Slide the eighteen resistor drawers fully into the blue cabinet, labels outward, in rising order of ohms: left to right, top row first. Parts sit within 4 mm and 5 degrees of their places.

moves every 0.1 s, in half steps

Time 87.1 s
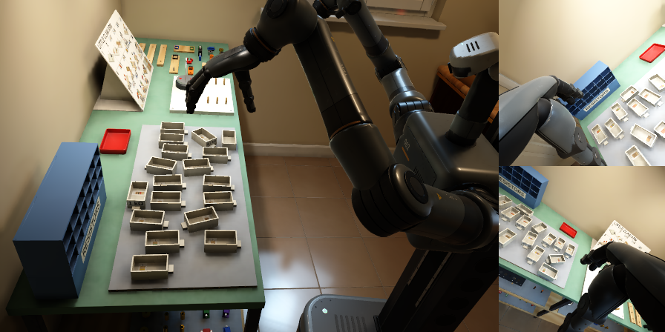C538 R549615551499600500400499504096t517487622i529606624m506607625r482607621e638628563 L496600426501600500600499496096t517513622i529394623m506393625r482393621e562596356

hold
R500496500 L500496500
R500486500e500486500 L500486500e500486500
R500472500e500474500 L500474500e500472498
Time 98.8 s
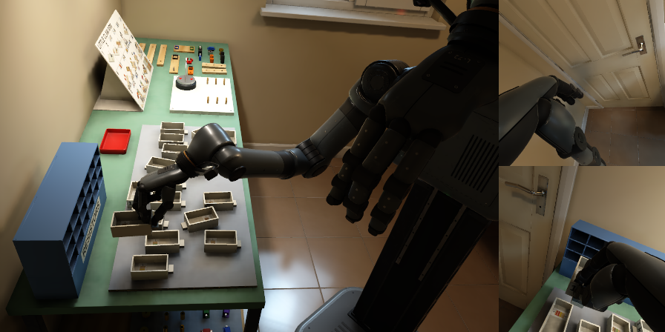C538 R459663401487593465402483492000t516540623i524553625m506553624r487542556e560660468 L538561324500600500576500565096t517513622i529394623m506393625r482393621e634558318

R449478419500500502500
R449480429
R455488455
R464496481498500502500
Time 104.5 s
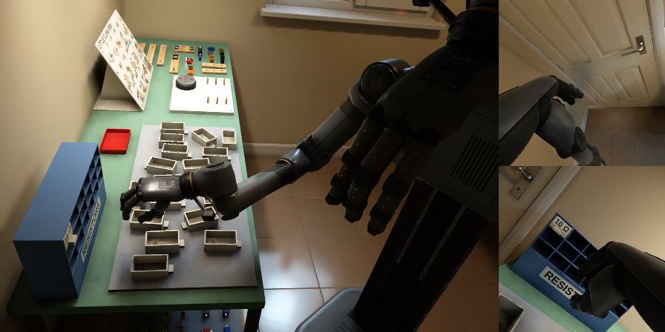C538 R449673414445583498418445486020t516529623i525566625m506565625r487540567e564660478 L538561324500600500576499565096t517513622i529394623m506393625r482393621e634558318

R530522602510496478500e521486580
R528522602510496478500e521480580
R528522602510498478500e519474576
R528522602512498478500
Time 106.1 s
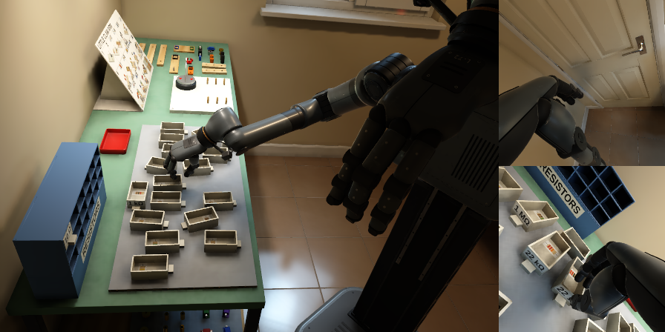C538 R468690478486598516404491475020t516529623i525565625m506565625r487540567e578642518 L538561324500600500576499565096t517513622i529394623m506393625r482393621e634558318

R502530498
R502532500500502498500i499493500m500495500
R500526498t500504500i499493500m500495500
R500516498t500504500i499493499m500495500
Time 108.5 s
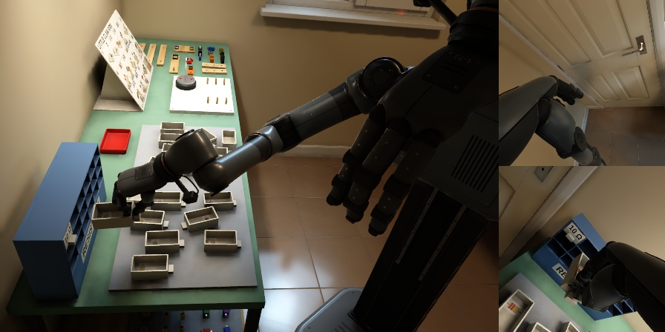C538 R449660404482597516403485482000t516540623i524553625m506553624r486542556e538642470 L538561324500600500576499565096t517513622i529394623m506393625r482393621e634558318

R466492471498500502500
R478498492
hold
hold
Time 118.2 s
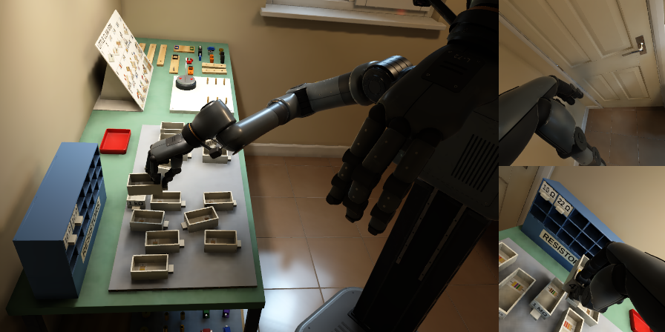C538 R459666439483599498403483481000t517539623i524553625m506551624r487542557e556636510 L538561324500600500576500565096t517513622i529394623m506393625r482393621e634558318

R460474411498506504500
R460474411498506504500
R461476419500504504500
R459478429500504504500
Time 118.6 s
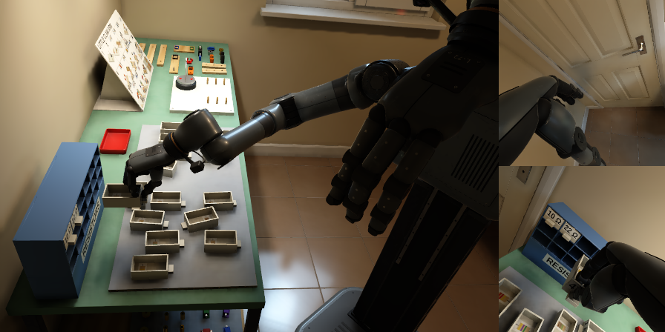C538 R450661420481598499403481485000t517539623i524553625m506551624r487542557e543638494 L538561324500600500576500565096t517513622i529394623m506393625r482393621e634558318

R461486455
R466494481
R480498494498500500500
hold
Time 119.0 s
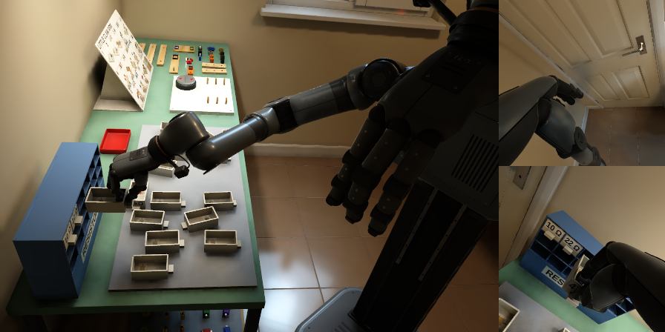C538 R444660416481598498403481486000t517539623i524553625m506551624r487542557e537637485 L538561324500600500576499565096t517513622i529394623m506393625r482393621e634558318

hold
hold
R494500500498498504500
R488500500498496506500
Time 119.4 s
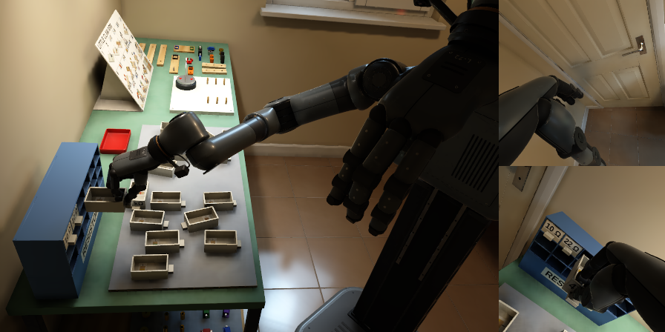C538 R443660416479598497403479485000t517539623i524553625m506551624r487542557e538637485 L538561324500600500576499565096t517513622i529394623m506393625r482393621e634558318

R484500500498496504500
R484500498
R484500498
R484500498
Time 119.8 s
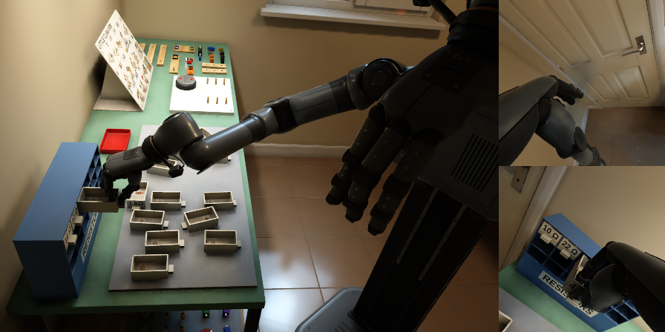C538 R439660415478598496404478484000t517539623i524552625m506551624r487542557e537636484 L538561324500600500576499565096t517513622i529394623m506393625r482393621e634558318

R478498496e488488492
R472500498500500502500
R472500498498500510500
R476500498498500518500
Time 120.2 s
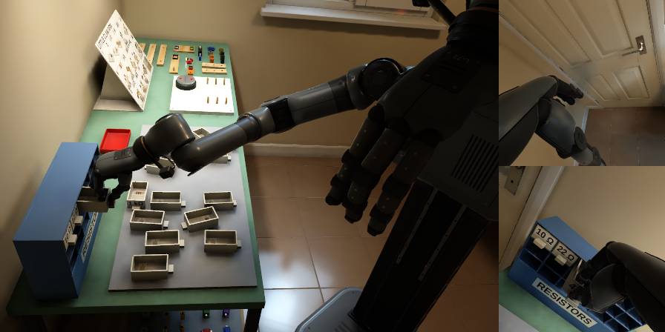C538 R434660415475597496405475484000t517539623i524552625m506551624r487542557e535635482 L538561324500600500576499565096t517513622i529394623m506393625r482393621e634558318

R486500498498500514500
hold
R502498500500500502500
hold
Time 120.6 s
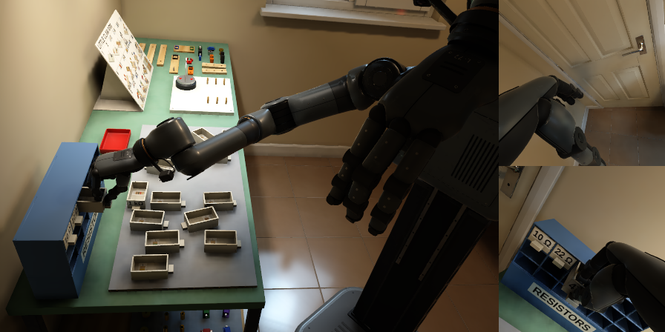C538 R432660415470595495406469484000t517539623i524552625m506551624r487542557e535636482 L538561324500600500576499565096t517513622i529394623m506393625r482393621e634558318

R500498502500500502500t504525489i499485493m500488493r500501500
R500494502498502514500t501509497i500495498m500496498
R502490502496506528500t500499500i500501500m500501500r500499500
R506486500495506534500i500501500r500499500
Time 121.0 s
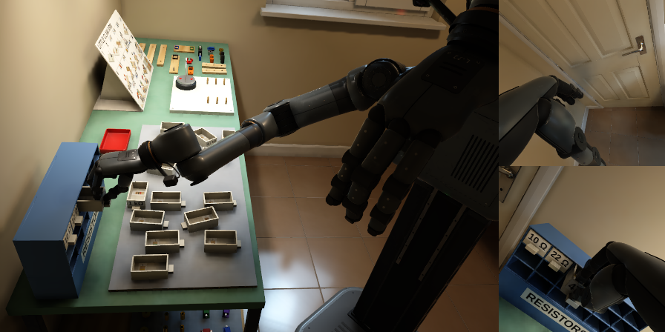C538 R432658415457590495411457487000t517537623i524555625m506554625r487542557e538638483 L538561324500600500576499565096t517513622i529394623m506393625r482393621e634558318

R508480500495506534500t500498500i500501500m500500499
R510478502497506534500t500499499i500501499m500501499
R516480502497504534500t500496499i501506499m500506499r500500502
R530494503497504534500t500493501i501508500m500509500r500499505
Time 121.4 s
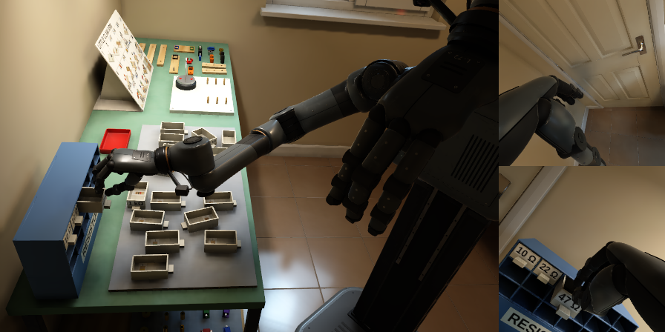C538 R434654415438579494422438490004t517535622i524556624m506555624r487542557e544644485 L538561324500600500576499565096t517513622i529394623m506393625r482393621e634558318

R542510503497506532500t500495501r500499507
R546530505496504520500r500499506
R544550503r500500505
R526558502
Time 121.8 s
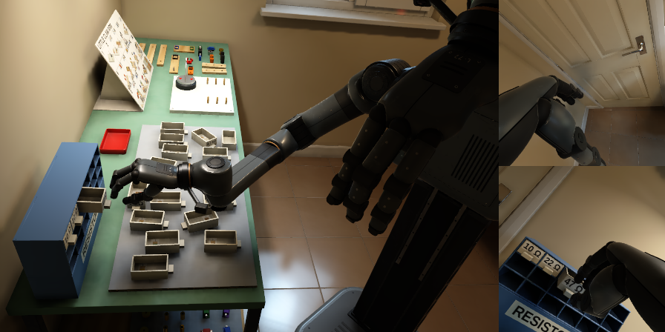C538 R444661415427568494432427493016t517530623i525563625m506563624r487540565e553651488 L538561324500600500576499565096t517513622i529394623m506393625r482393621e634558318

R502556500r500500502e508506498
R472534498
R450512497r500500501
R440500495
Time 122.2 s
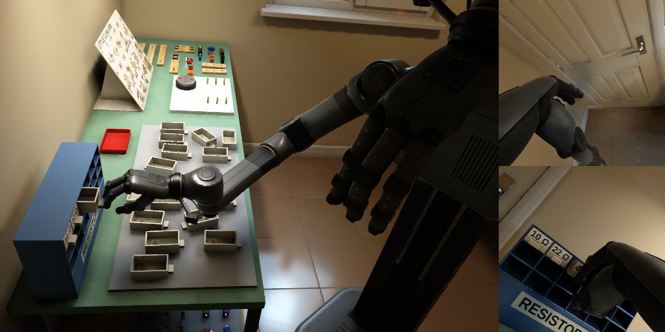C538 R438667415427568494432427493016t517530623i525563625m506563624r487540566e551651484 L538561324500600500576499565096t517513622i529394623m506393625r482393621e634558318

R442498495
R458498497
R476498498
R490498500
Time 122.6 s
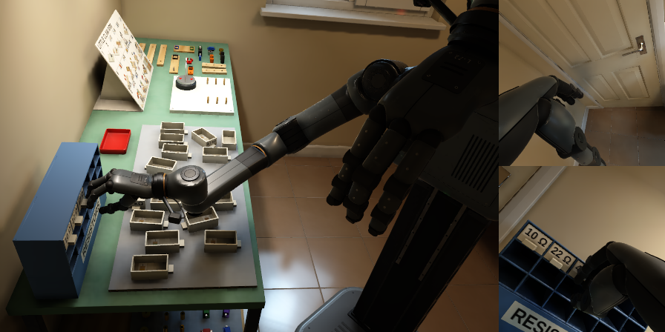C538 R429667414427569494432427493014t517530623i525561624m506561623r487541567e546648479 L538561324500600500576500565096t517513622i529394623m506393625r482393621e634558318

Rm500502501
Ri500502500
Ri500503500m500503501
R500500502t500498500i501506500m500506502
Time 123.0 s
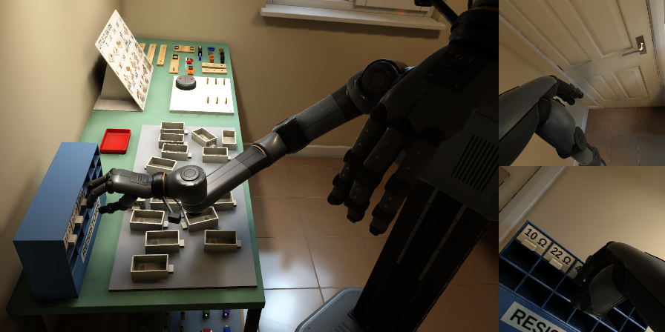C538 R429667414427568494432427493015t516530623i525561624m506561623r487541567e546648479 L539561324500600500576500565096t517513622i529394623m506393625r482393621e634558318

R522502504500500498500m500507502
R546502505500500496500i501506501m500507502
R572506507502498488500i500501500m500502500e533512543
R588510509504498478500i500499500m500499499e537508549
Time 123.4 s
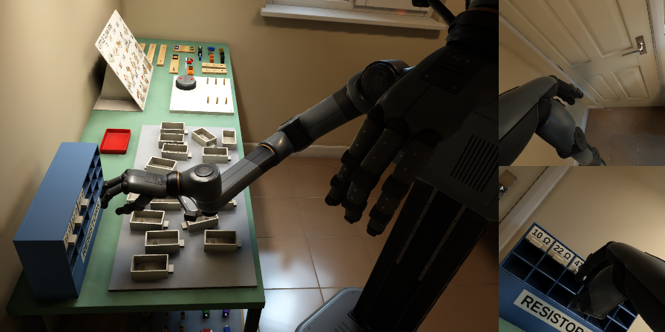C538 R440668415432573494428431492022t516528623i525567624m506567625r487541567e551650484 L538561324500600500576499565096t517513622i529394623m506393625r482393621e634558318

R596518510504498474500i500498500m500498499e541508547
R596526510504500472500e541508541
R596530508504500472500m500499500e541508537
R596530508504498472500e539506535
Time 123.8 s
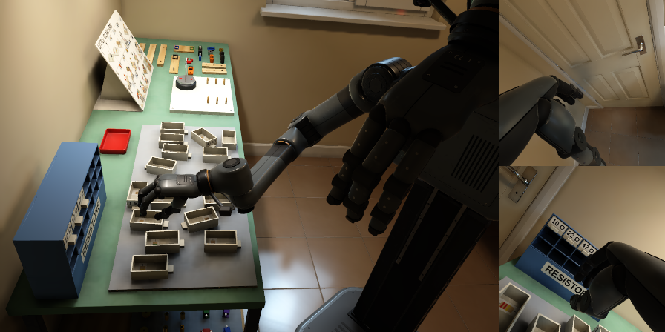C538 R461674418447585495416447490021t516528623i525566625m506566624r487541567e559652494 L538561324500600500576499565096t517513622i529394623m506393625r482393621e634558318

R596528510504498472500e539504531
R596528510504500472500e538502527
R596528508504500472500e536502525
R596530508504498472500
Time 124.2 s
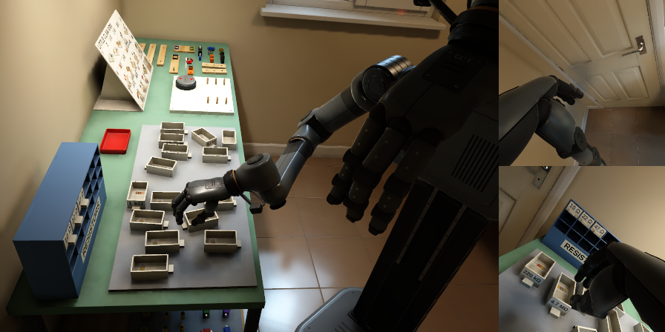C538 R483680420465594497407465489021t516528623i525565625m506565624r487541567e568652500 L538561324500600500576499565096t517513622i529394623m506393625r482393621e634558318

R596532508504498472500
R594530510506498472500
R590532510506498474500
R580532509504500476500e530498515
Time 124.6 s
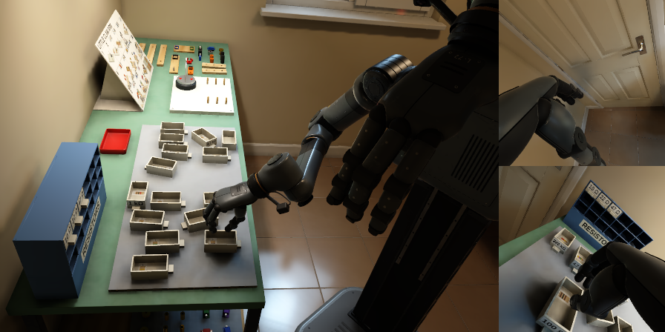C538 R501686422481598499403481487021t516528623i525565625m506565624r487541567e577653505 L538561324500600500576499565096t517513622i529394623m506393625r482393621e634558318

R562526505502500484500
R542520503502500490500
R522512502
hold
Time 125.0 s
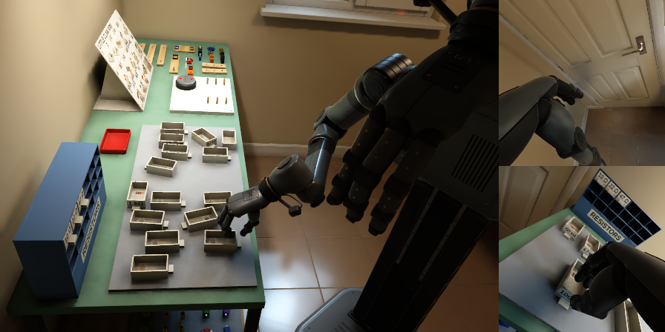C538 R511690423490599500401490487021t516528623i525565625m506565624r487541567e581653506 L538561324500600500576499565096t517513622i529394623m506393625r482393621e634558318

hold
hold
R500516500t500504500i500495500m500495500
R500530500498498500500
R500532500t500504500m500495500
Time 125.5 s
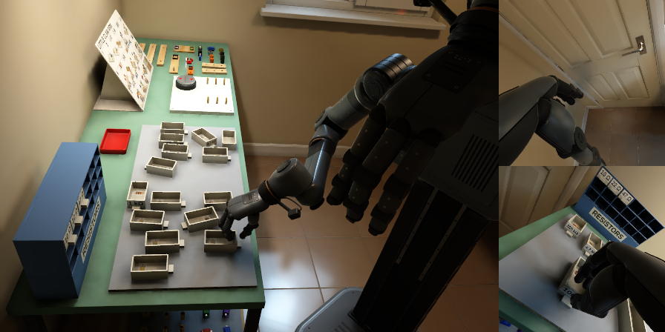C538 R511693423490599500401490487017t516530623i525563625m506563625r487541567e582653507 L538561324500600500576499565096t517513622i529394623m506393625r482393621e634558318

R500526500t500504500i500495500m500495500
R502516500t500504500i500495500m500495500
Ri500495500m500495500
Rt500504500i499495500m500495500
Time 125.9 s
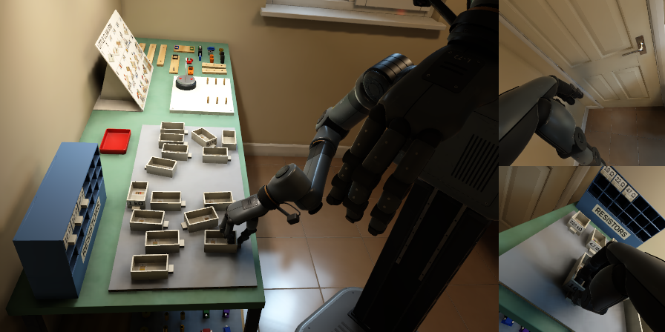C538 R511697422490599499402490486006t517535623i524557625m506557625r487541567e583653506 L538561324500600500576499565096t517513622i529394623m506393625r482393621e634558318

R498496502t500504500i500495500m500495500
R486478502t500504500i500496500
R472456502t501506498i500496498m500497498
R456432505500500502500t503519492i499490495m500491494r500500498e460492499
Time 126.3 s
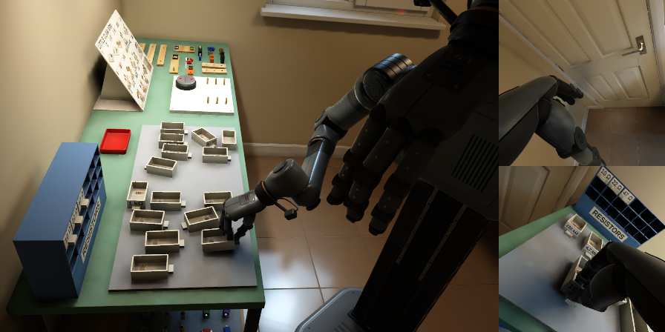C538 R509694423490599499402490486000t516536624i524554625m506553625r487541567e581653506 L538561324500600500576499565096t517513622i529394623m506393625r482393621e634558318

R442424507t505531484i499484492m500485490r500500497
R424430509500500504500t505534482i499482491m500484490
R410446510500500506500r500500497
R402454512500498506500t505532483r500500497
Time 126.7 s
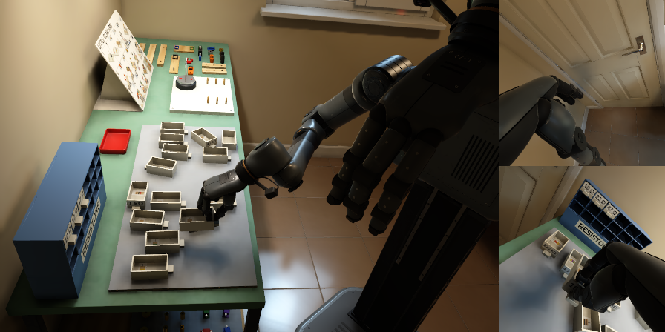C538 R492678425487599499402487486000t516540622i524553624m506552624r487541564e570651504 L538561324500600500576500565096t517513622i529394623m506393625r482393621e634558318

R400456512500498506500
R402458512500500506500r500500497e444478487
R400458512498500506500e444474485
R400458512498498506500
